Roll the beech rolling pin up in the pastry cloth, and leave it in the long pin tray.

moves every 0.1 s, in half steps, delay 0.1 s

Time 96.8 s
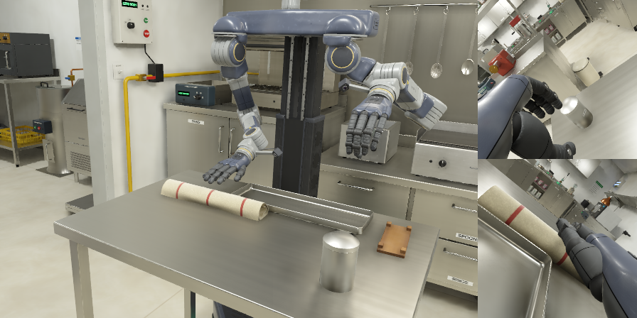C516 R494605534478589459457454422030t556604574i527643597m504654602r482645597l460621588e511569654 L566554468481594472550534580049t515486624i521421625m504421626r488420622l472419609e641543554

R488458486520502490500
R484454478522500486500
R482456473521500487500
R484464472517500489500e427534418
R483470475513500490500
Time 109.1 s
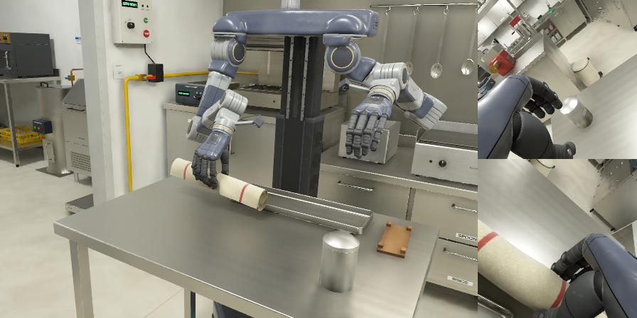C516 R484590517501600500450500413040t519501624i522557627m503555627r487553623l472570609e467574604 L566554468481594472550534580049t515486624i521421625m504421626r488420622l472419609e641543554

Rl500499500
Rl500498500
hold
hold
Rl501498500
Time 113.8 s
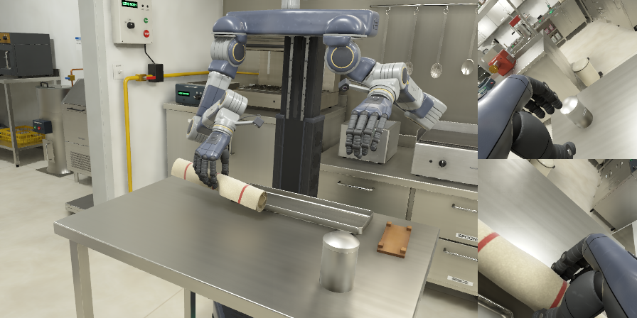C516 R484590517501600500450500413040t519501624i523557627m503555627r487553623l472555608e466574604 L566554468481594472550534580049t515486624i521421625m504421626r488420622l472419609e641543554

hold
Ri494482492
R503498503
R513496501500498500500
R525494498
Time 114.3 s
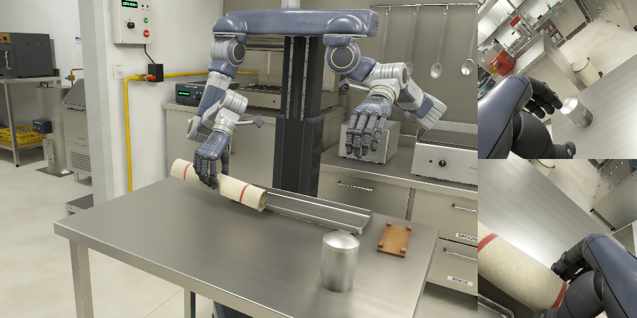C516 R484590517501600500450500413040t518501624i520557627m503555627r487553622l472555608e467574604 L566554468481594472550534580049t515486624i521421625m504421626r488420622l472419609e641543554

R535492496500498500500
R542494496500496500500
R545494494
R548494495499496498500
R550494495
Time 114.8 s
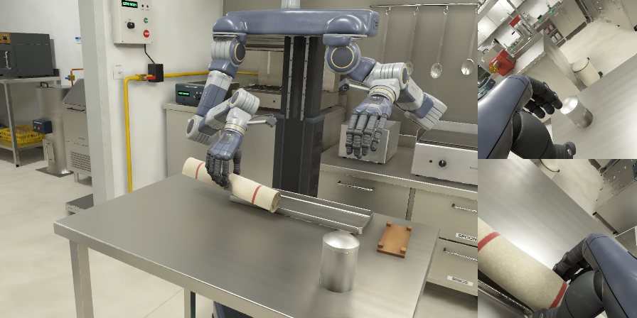C516 R494589515500600500452500412040t518501624i519557627m503555627r487553622l472555608e467572598 L566554468481594472550534580049t515486624i521421625m504421626r488420622l472419609e641543554

R553494493500498500500e505486461
R556494494500496500500e507484460
R559496495e513486464
R559498495499496498500e520488464
R561496496e522486465
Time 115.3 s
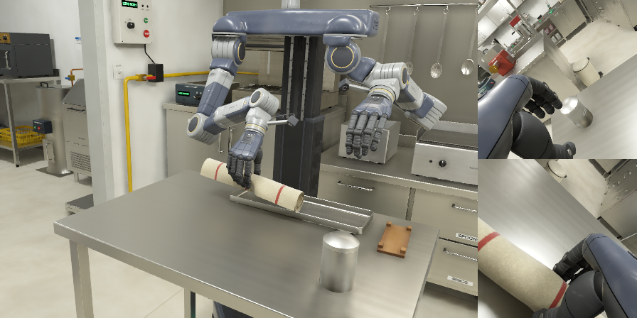C516 R509588513501600500455500411040t519501624i519557627m503555627r487553622l472555608e470569588 L566554468481594472550534580049t515486624i521421625m504421626r488420622l472419609e641543554

R560496494500496500500e526484463
R562498494e528484462
R558498493500496500500
R553498493
R550500495499498498500
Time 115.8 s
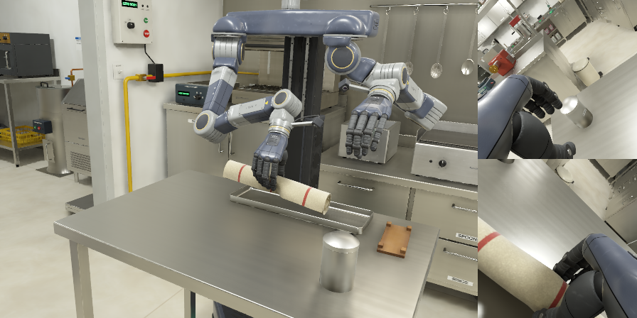C516 R526589511500600500458500409040t519501624i519557627m503555627r488552622l472555608e478565579 L566554468481594472550534580049t515486624i521421625m504421626r488420622l472419609e641543554

R548500495499496498500
R546500496
R543500499500496500500
R536498498
R529498497499498498500
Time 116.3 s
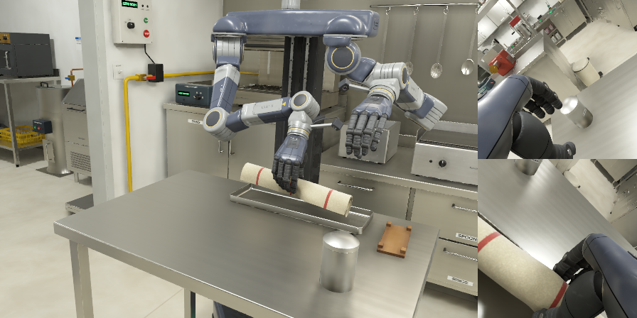C516 R540589509501600500461500408040t519501624i519557627m503555627r488552622l472555608e486561573 L566554468481594472550534580049t515486624i521421625m504421626r488420622l472419609e641543554

R515498500499498498500
R503496503
hold
hold
hold
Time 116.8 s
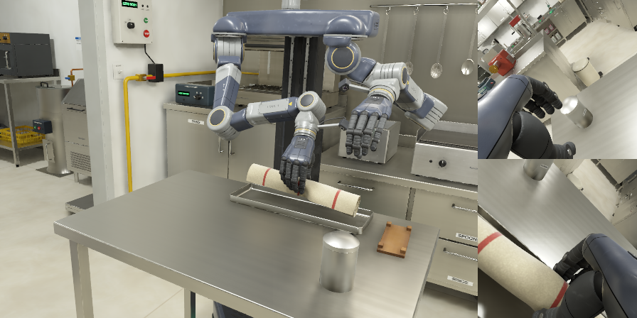C516 R543589508501600500462500408040t519501624i519557627m503555627r488552622l472555608e488560572 L566554468481594472550534580049t515486624i521421625m504421626r488420622l472419609e641543554

hold
hold
hold
hold
hold
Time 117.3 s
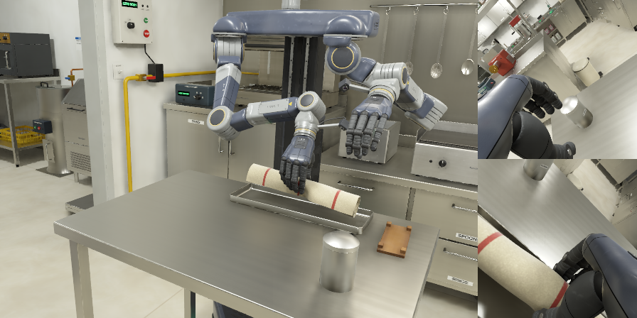C516 R544589508501600500462500408040t519501624i519557627m503555627r488552622l472555608e488560572 L566554468481594472550534580049t515486624i521421625m504421626r488420622l472419609e641543554

hold
hold
hold
hold
hold
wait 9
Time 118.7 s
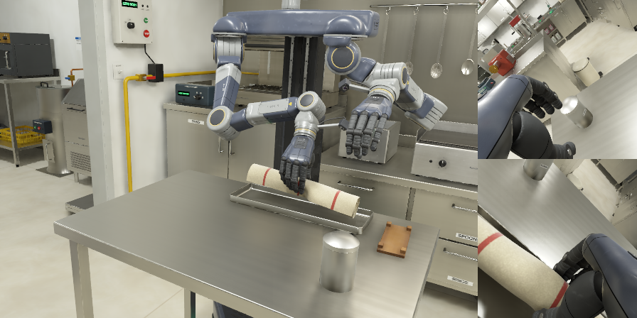C516 R543589508501600500462500408040t519501624i519557627m503555627r488552622l472555608e488560572 L566554468481594472550534580049t515486624i521421625m504421626r488420622l472419609e641543554

hold
hold
hold
hold
hold
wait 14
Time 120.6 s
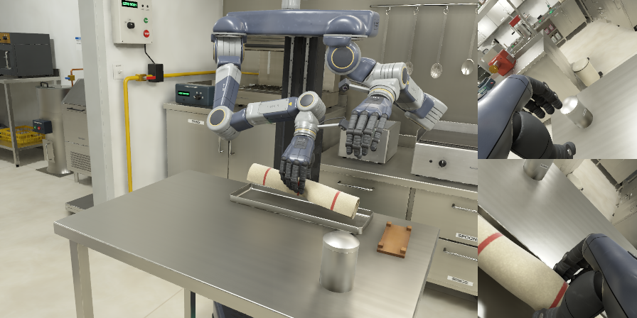C516 R543589508501600500462500408040t519501624i519557627m503555627r488552622l472555608e488560572 L566554468481594472550534580049t515486624i521421625m504421626r488420622l472419609e641543554

hold
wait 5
R498502505497500497500
R497506508496500495500
R496506510495500493500
R496506512497500493500
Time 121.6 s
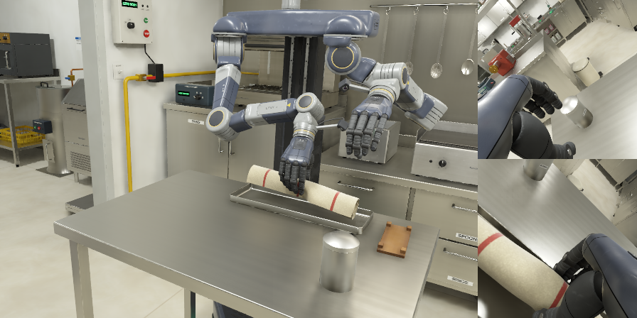C516 R543590509503600498462500408040t519501624i519557627m503555627r488552622l472555608e487562573 L566554468481594472550534580049t515486624i521421625m504421626r488420622l472419609e641543554

R496508510497500493500
R496508510495500493500
R496506510495500493500
R498508510495500493500
R498512505
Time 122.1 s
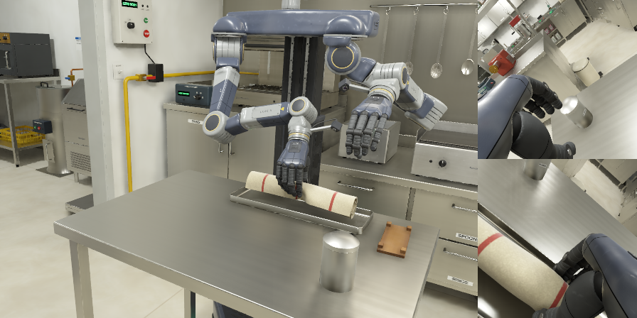C516 R542593511510599495462499408040t518501624i519557627m503555627r488552622l472555608e484566578 L566554468481594472550534580049t515486624i521421625m504421626r488420622l472419609e641543554

R499516503
R498516501e496498500
R497514499
R497512499
R498510501
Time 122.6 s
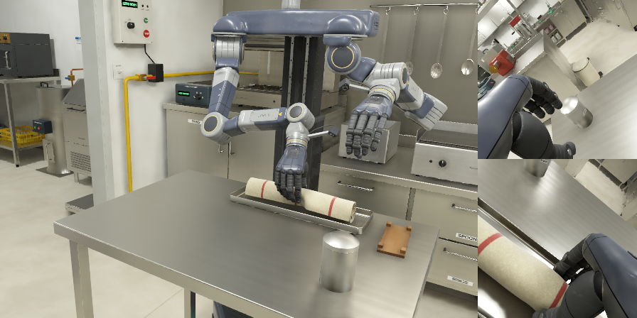C516 R542597510511599493462498408040t518501624i519558627m503555627r488552622l472555608e483567580 L566554468481594472550534580049t515486624i521421625m504421626r488420622l472419609e641543554

R498506501
R499504503
R499502503
hold
hold
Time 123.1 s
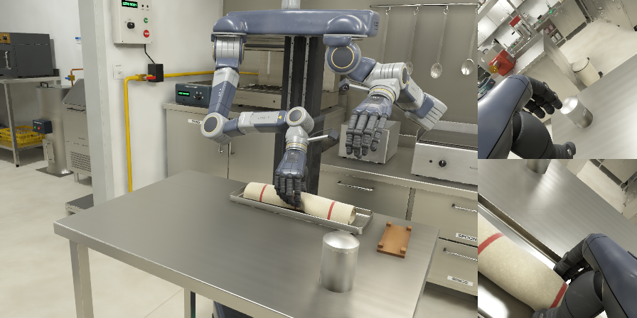C516 R542600510511599493462498408040t518501624i519558627m503555627r488552622l472555608e483567581 L566554468481594472550534580049t515486624i521421625m504421626r488420622l472419609e641543554

hold
hold
hold
hold
hold
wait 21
